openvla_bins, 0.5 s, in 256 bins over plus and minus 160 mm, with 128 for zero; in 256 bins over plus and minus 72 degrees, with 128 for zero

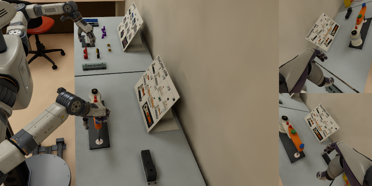R -187 124 1077, -4 72 69, 75 -43 50, 72, tips 15 3 124, 24 90 126, 6 91 125, -10 40 66, -22 39 60. L -338 -325 1593, -6 76 65, -91 -30 27, 65, tips 15 -7 125, 24 -87 126, 7 -87 126, -10 -41 66, -22 -39 60. Base. Camera 1119, 6 -76 -65

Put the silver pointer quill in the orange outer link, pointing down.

done
